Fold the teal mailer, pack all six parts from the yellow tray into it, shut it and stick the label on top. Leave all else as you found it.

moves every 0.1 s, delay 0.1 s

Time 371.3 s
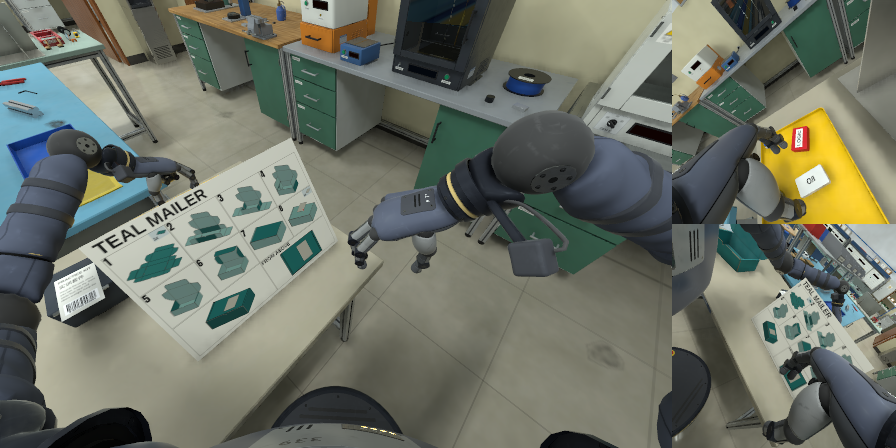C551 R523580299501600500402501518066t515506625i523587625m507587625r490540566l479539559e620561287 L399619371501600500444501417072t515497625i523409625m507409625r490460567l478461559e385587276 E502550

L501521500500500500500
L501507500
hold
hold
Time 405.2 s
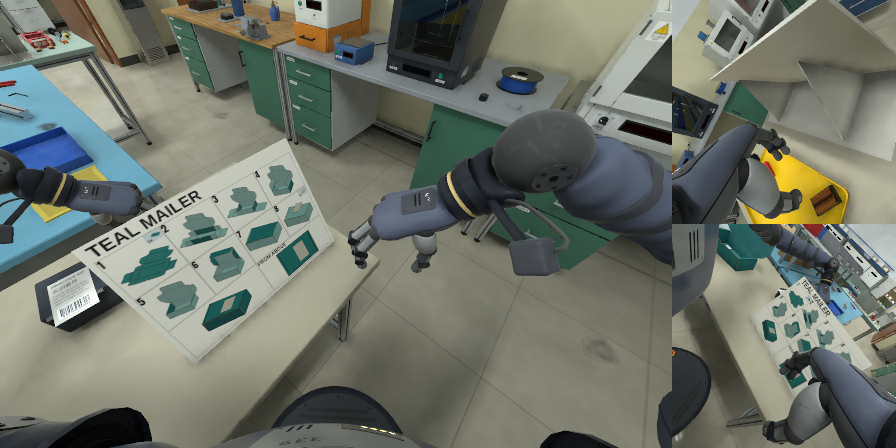C551 R523579299501600500402501518066t515506625i523587625m507587625r490540566l479539559e620560287 L396605336495598519403500476048t515485624i524421625m507422625r490460566l478461559e370574249 E502550

L490510509494499498500m500499500e506508518
L481520518487498496500e514516537
L482526520487498496500
L488530515490499498500
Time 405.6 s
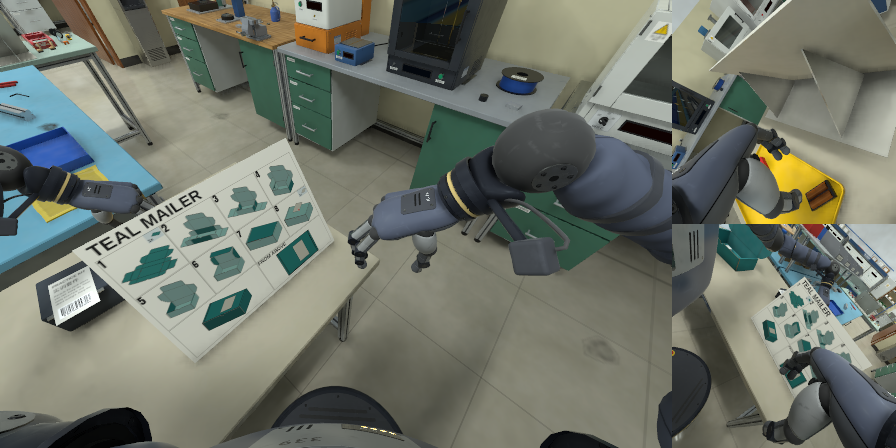C551 R523579299501600500402501518066t515506625i523587625m507587625r490540566l479539559e620560287 L391612341500600505404501473049t515485624i524421625m507421625r490460566l478461559e374579260 E502550

L493530507494500500500
L498527502
L499520500
hold
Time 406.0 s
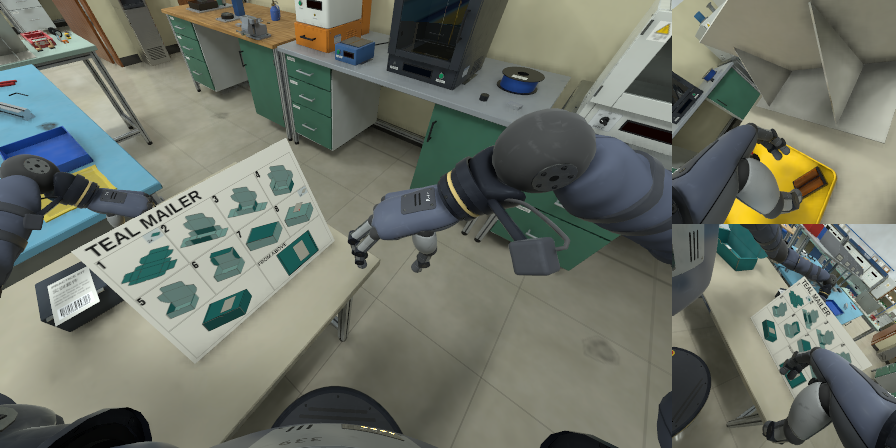C551 R523579299501600500402501518066t515506625i523587625m507587625r490540566l479539559e620560287 L389623343500600499404500473049t515485624i524421625m507421625r490460566l478461559e377583264 E502550

L500502500
hold
hold
hold
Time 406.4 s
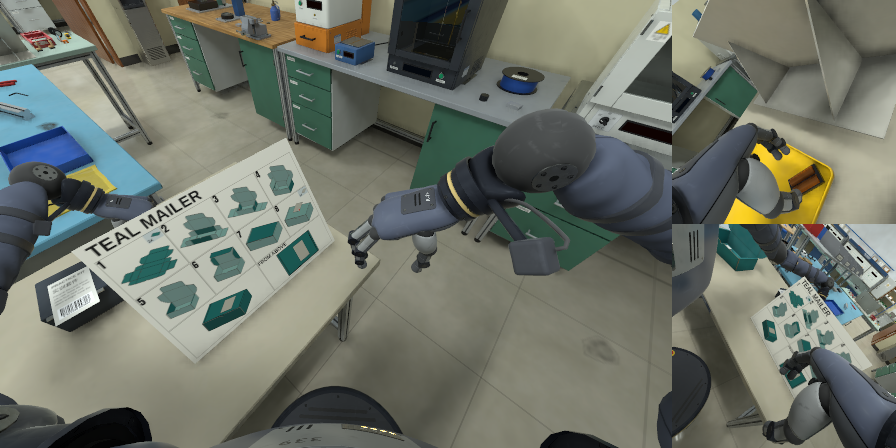C551 R523579299501600500402501518066t515506625i523587625m507587625r490540566l479539559e620560287 L389624343500600500404500473049t515485624i524421625m507421625r490460566l478461559e377583264 E502550

L500516500
L499531500
L499532500
L499524500
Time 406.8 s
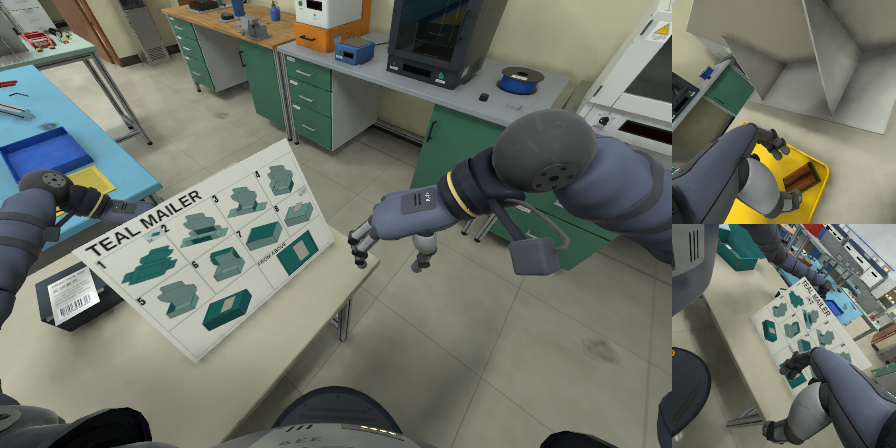C551 R523579299501600500402501518066t515506625i523587625m507587625r490540566l479539559e620560287 L389633343500600500404500473049t515485624i524421625m507421625r490460566l478461559e379586264 E502550

L500513500
L500504500
hold
hold
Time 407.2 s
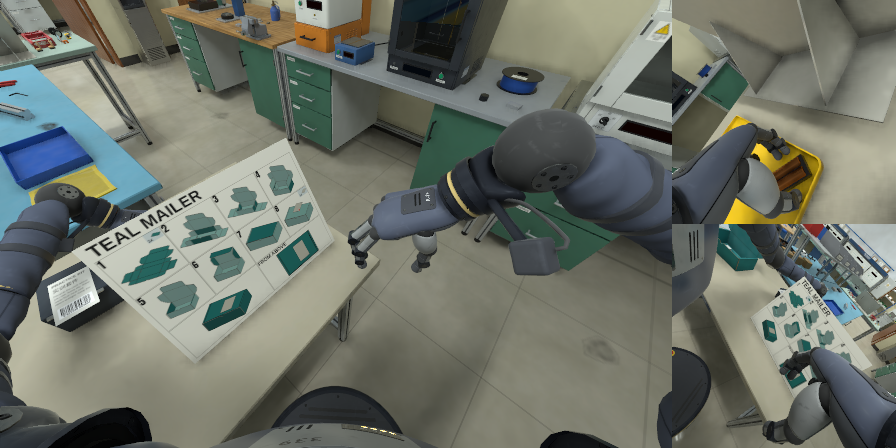C551 R523579299501600500402501518066t515506625i523587625m507587625r490540566l479539559e620560287 L388638343500600500404500473049t515485624i524421625m507421625r490460566l478461559e380588264 E502550

Lt500495500i500505500m500505500
hold
Li500505500m500505500
Lt500496500i500505500m500505500
Li500505500m500505500
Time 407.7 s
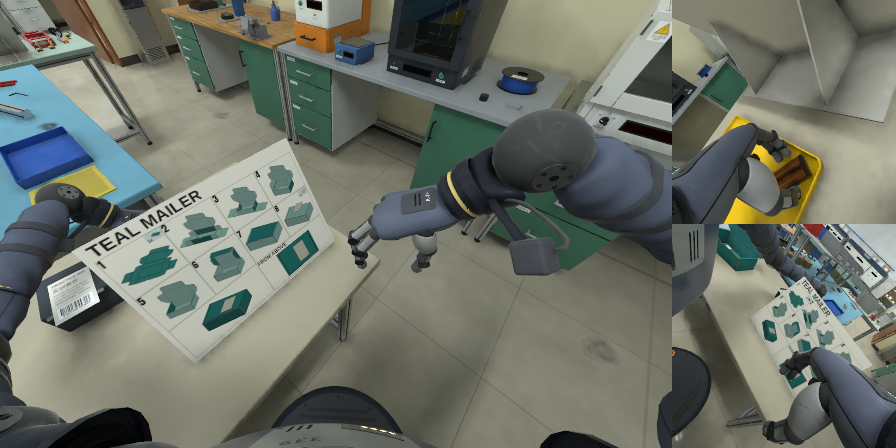C551 R523579299501600500402501518066t515506625i523587625m507587625r490540566l479539559e620560287 L388638343500600500404500473038t515480624i524427625m507427625r490460566l478461559e380587264 E502550

Lt500496500i500505500m500505500
Lt500496500i500505500m500505500
Lt500496500i500505500m500505500
Lt500499500i500501500m500501500
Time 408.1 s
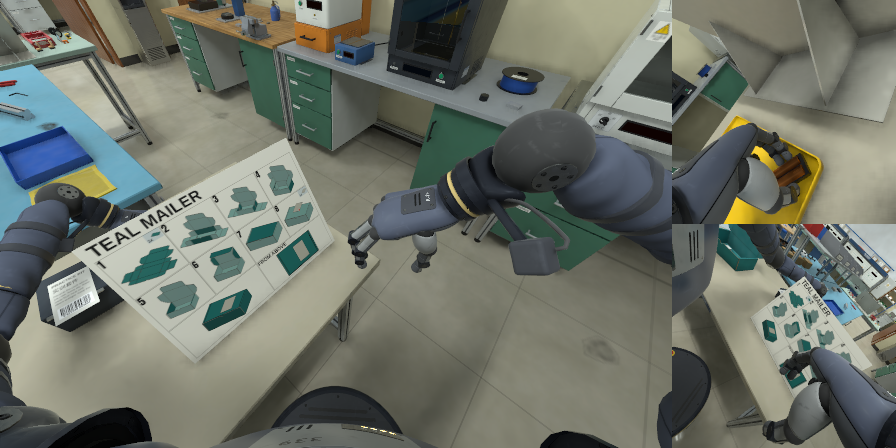C551 R523579299501600500402501518066t515506625i523587625m507587625r490540566l479539559e620560287 L388638343500600500404500473029t515477625i524433626m507433626r490460566l478461559e380587264 E502550

Lt501490498i500503499m499503498r500500499
Lt501481495i499507498m499507497r500500497l501499498
Lt502476493i499510497m499510496
Lt502478494i498511497r500500497l501499497
